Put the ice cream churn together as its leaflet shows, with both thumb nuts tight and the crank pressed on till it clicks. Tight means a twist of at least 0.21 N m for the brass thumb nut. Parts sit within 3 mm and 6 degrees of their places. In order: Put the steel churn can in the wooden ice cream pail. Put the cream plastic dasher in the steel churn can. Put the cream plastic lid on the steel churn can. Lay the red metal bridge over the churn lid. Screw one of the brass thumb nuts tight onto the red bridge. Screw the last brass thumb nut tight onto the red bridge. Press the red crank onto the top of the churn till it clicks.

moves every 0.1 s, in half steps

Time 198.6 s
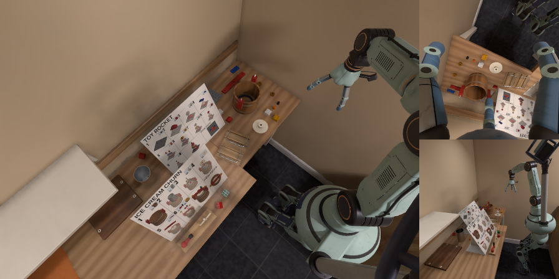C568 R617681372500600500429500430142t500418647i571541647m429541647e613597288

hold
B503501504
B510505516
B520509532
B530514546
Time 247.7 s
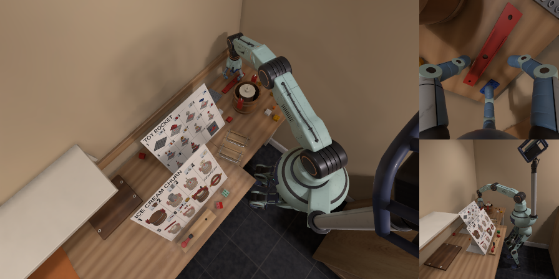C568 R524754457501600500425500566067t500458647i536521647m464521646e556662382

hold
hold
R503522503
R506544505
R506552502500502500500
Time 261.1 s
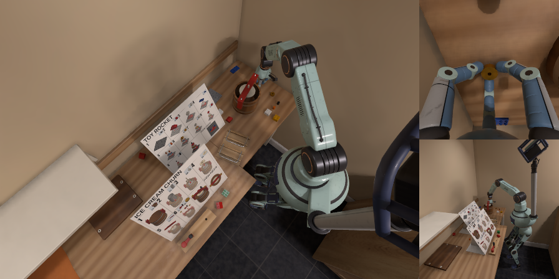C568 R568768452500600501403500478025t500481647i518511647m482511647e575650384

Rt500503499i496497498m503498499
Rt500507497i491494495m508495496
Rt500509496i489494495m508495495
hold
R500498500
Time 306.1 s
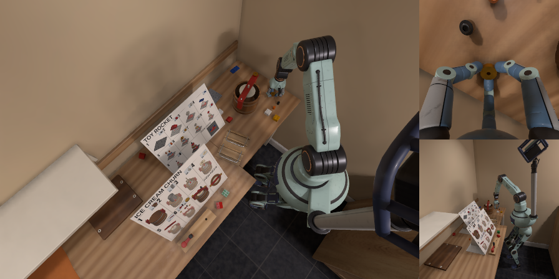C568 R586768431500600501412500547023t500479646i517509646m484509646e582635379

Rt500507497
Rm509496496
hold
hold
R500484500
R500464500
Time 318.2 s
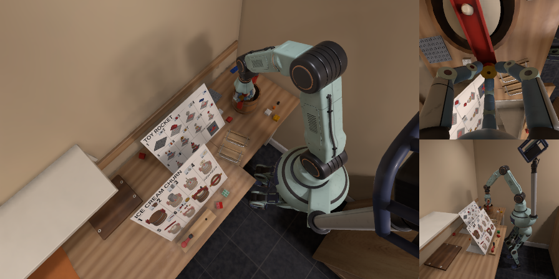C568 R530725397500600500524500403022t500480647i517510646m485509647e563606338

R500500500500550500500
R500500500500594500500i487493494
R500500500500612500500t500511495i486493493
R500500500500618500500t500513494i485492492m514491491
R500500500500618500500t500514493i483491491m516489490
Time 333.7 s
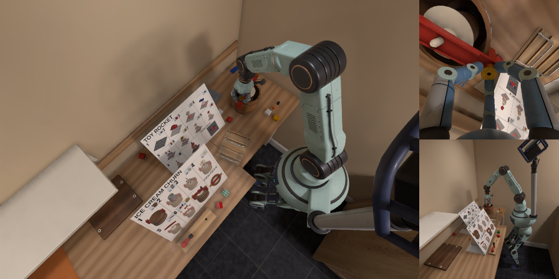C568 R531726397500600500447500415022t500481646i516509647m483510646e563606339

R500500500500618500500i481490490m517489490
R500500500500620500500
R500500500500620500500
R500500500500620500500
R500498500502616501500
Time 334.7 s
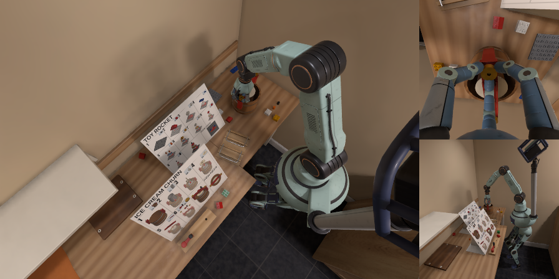C568 R531726397500600500465500594022t500481646i516509647m483510646e563606339

R501500498500618500500
R501498498500620500500
R501498498500620500500
R500498497500618500500
R500498497500616500500
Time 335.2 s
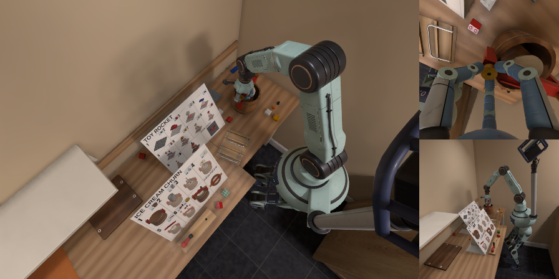C568 R531726396500600500568500573022t500481646i517509647m484511646e563606339

R500498497500618500500m516487490
R500498497500620500500
R500498497500618500500
R500498497500618500500
R500498497500620500500
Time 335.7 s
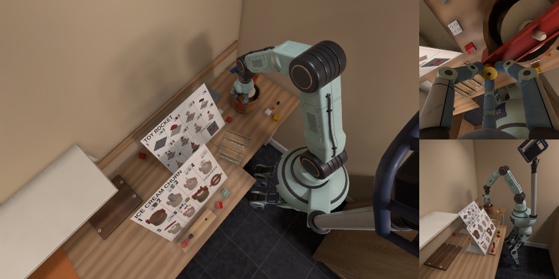C568 R531726397500600500596500471022t500481647i517509647m484510646e563606339

R498498499500608500500
R498498499500568500500
R498498499500524500500t500511495i485493492m512491493
Rt500504499i495497498m504497498
Rt500499500i501500500m499500500
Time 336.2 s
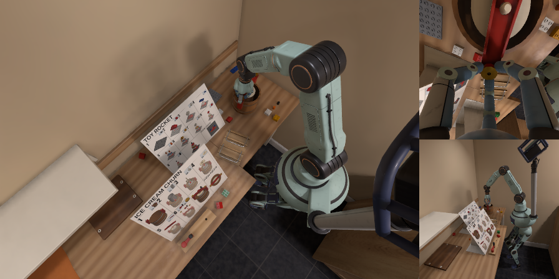C568 R531726397500600500568500427023t500480647i517509647m484510646e563606339

Rt500497500i502501500m497501500
Rt500495500i504502500m496502500
Rt500495499i505504499m495503500
Rt500497500i503503499m497502500
hold
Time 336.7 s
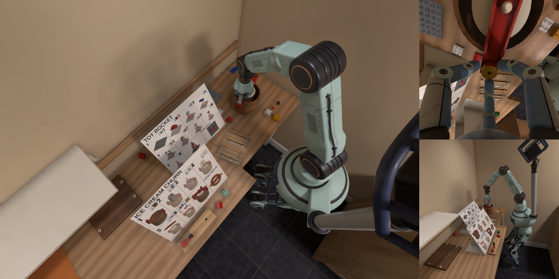C568 R530726397500600500568500427035t500474647i522512647m478513647e563606339

R500500500500498500500
R501494498500486500500i499500500
R501488498500468500500
R503490500500434500500
R502498501500402500500
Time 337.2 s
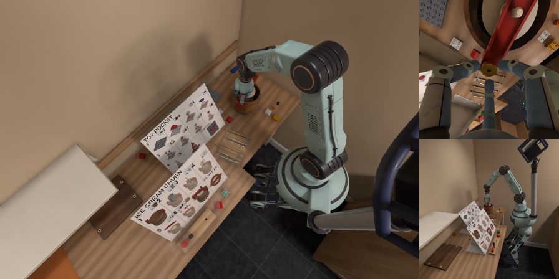C568 R531724396500600500586500448035t500474647i522513647m478513646e564606338

R499500502500386500500
R499500502500382500500
R500502500500384500500
R502502501500382500500
R500500500500384500500
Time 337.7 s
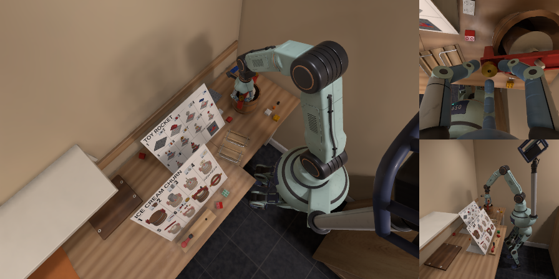C568 R531724396500600500586500551035t500474647i522513647m478513646e563606338

R500500500500382500500
R500500500500382500500
R500500500500382500500
R500500500500382500500
R500500500500384500500
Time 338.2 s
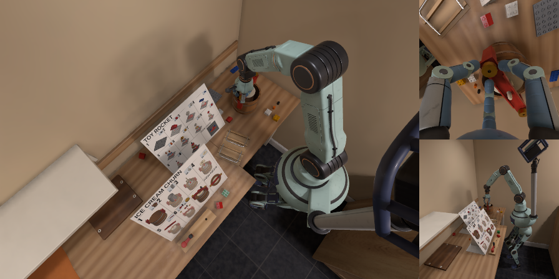C568 R531724397500600500493500600035t500474647i522513647m478513646e563606338

R500500500501382498500
R500500500501384498500
R500500500500384500500
R500500500498384499500
R500500500498384499500
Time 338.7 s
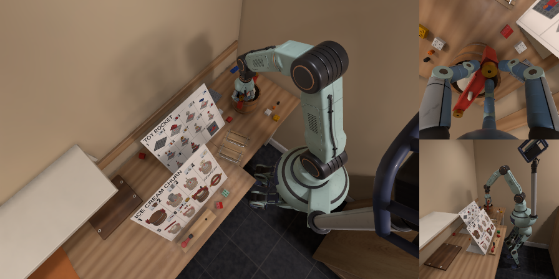C568 R531724397500600500407500538035t500474647i522513647m478513646e563606338

R498502499500384500500
R498502499500384500500
R500500500500384500500
R500500500500382500500
R500500500500382500500
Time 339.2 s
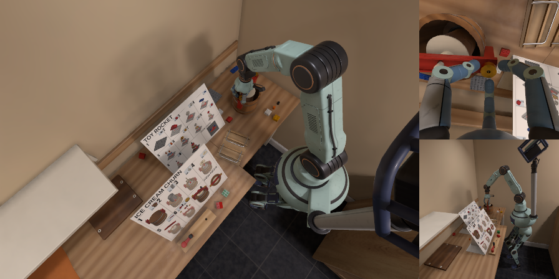C568 R531724397500600500424500435035t500474647i522513647m478513646e563606338

R498498499501384498500
R500500500501390498500
R500506500500418500500
R500512500500452500500t500506500i496497500m504497500
R500510500500478500500
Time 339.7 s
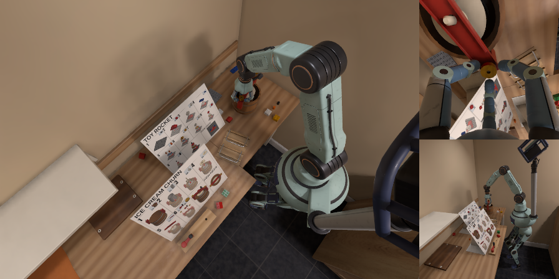C568 R530725397500600500498500400033t500476647i521512647m479513646e563606338

Rt500506500i496497500m504497500
Rt500501499i495498500m504497500
Rt500500499i498499500m504498500
Rt500502499m501500500
Rt500509497i493496496m506497496
Rt500514495i486492493m513493493
Rt500517493i482490490m517490490
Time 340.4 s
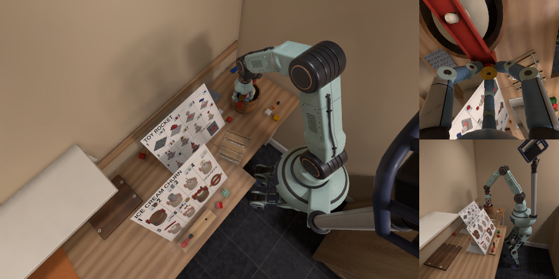C568 R530726397500600500501500400022t500480647i517510646m484509646e563607339

hold
Rt500515493i483489490
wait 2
R500500500500548500500
R500500500500596500500
R501498498500616500500
R501498498500616500500
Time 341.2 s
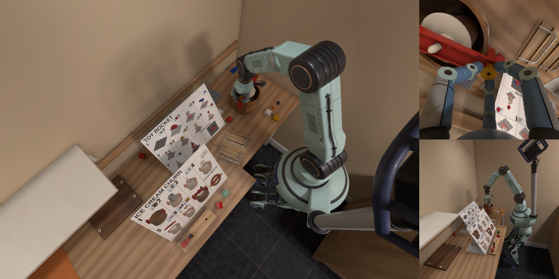C568 R531726397500600500438500422022t500480647i517509646m484510646e563607339

R501498498500614500500
R501498498502616501500i482491490m515488491
R501498498502616501500
R501498498499616502500
R500498500499616502500
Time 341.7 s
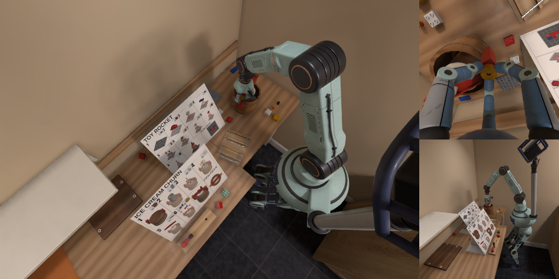C568 R531726397500600500402500519022t500481647i516510646m484510646e563606339

R500498500500616500500
R500498497500614500500
R500498497500616500500
R501498498500618500500
R500498500502616501500
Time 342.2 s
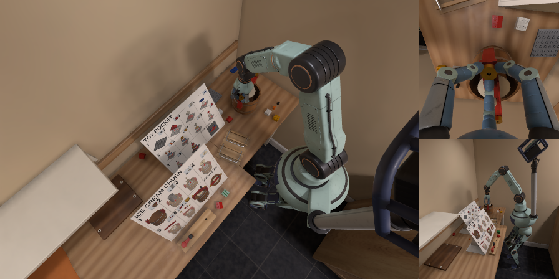C568 R531726397501600501471500596022t500481646i516510646m484510646e563607339

R500498500502614501500
R501498498499608502500
R500498497499570502500
Rm515486490
hold
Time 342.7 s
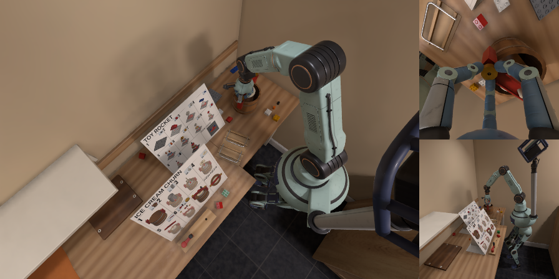C568 R531726397500600500533500594022t500481646i517509646m485511646e563607339

R498498499
R498498499500508500500
R498498499500542500500
R498498499500580500500
R498498499500600500500i480493490m514484490
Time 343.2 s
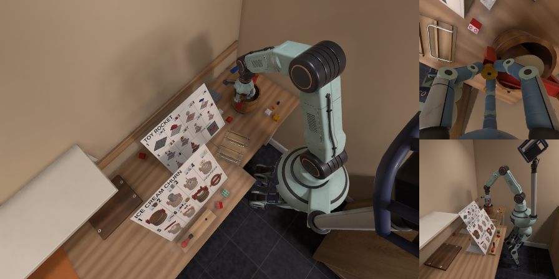C568 R531726396500600500567500574022t500481646i519506646m486512646e563607339

R498498499500604500500
R500498500500604500500i478498490m512481490
R501498498500604500500t500513494i477501490m510478490
R501498498503604500500i477503491m508476490
R501500498500598500500
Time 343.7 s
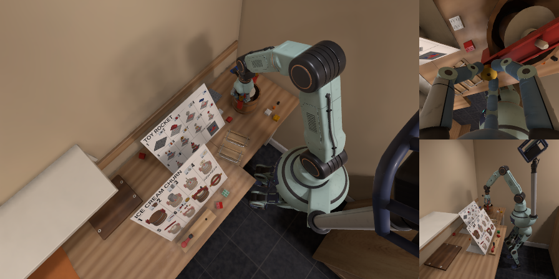C568 R531726397500600500599500488021t500481646i517503645m488516646e563607339

R501500496500560500500i479506492
R498500496500522500500t500511495i485500494m509483492
Rt500504499i495501499m503495499
Rt500499500i501501500m499500500
Rt500497500i503502500m496500500
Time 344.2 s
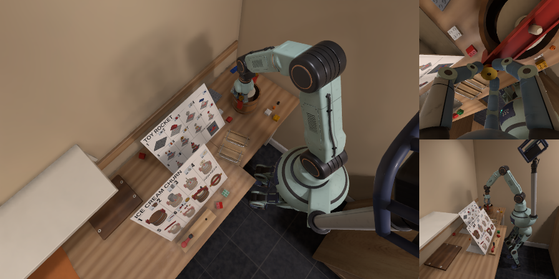C568 R530726397500600500595500470025t500480647i520503646m489518646e563606339

R500500497t500495500i503503500m494501500
Rt500492499i506508500m490501500
Rt500494500i506509501m490498501
Ri503508501m493497501
Ri500504501
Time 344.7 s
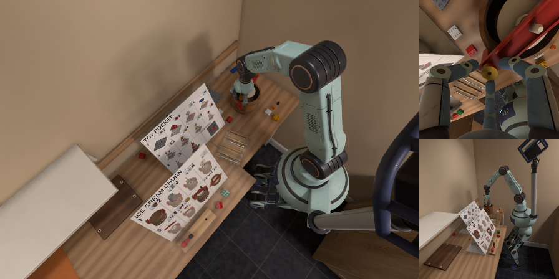C568 R530726396500600500595500470040t500472647i526512646m477515646e563606339

Rm498498500
Ri498503500m499499500
hold
Ri498504500
R501496498
R501478493500498500500i498504500
R499458483500492500500t500497500i501506500m497501500
R495448456500478500500i503502500
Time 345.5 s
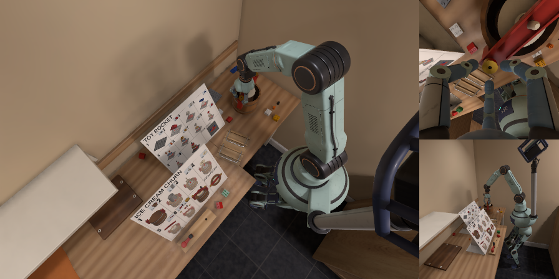C568 R530721395500600500596500473041t500471647i523516647m476514646e564604335

R492446427500464500500i503500500
R487448407500452500500i502498500m499501500
R488450395498444499500
R484454389498440499500
R479460387498440499500
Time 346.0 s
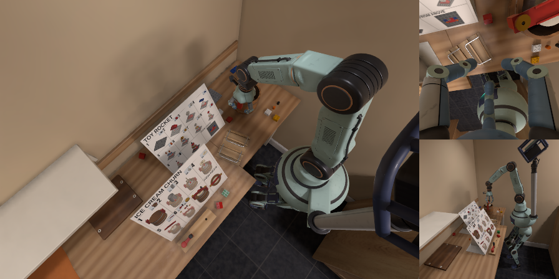C568 R527708370500600501598500518046t500469647i527515647m473516646e574595315

R474470383498438499500
R468482383497436500500
R463496384497438500500
R457508387497440500500
R452522390497442500500
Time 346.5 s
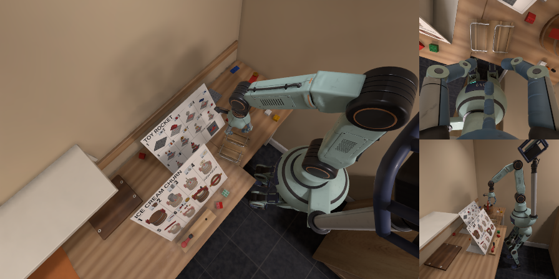C568 R519704339500600502572499569046t500469647i527515647m473516646e582593304

R446532393497444500500
R445536395497444500500
R445536398497446500500
R444536397497444500500
R442536395497444500500
